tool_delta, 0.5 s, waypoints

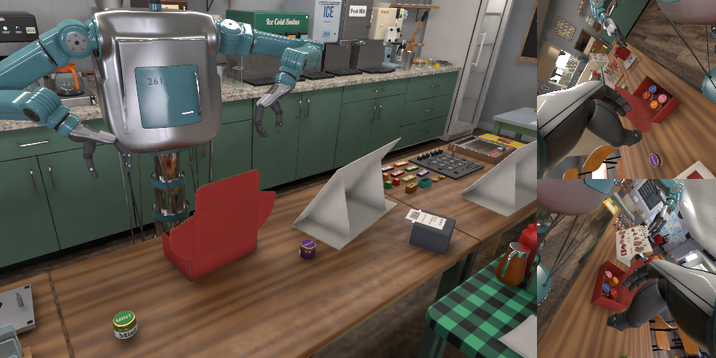R -406 429 903, 17 98 -9, 93 -13 33, 63, tips 15 8 125, 21 85 126, 4 86 126. L 19 360 1077, 13 98 -16, 78 0 63, 41, tips 15 -19 124, 21 -74 126, 4 -75 125. Base. Camera 706, 2 44 90, 100 -4 0

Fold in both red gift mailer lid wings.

R500500500500500500500t500500500i500500500m500500500 L500501500500500500501t500500500i500500500m500500500 B533432598
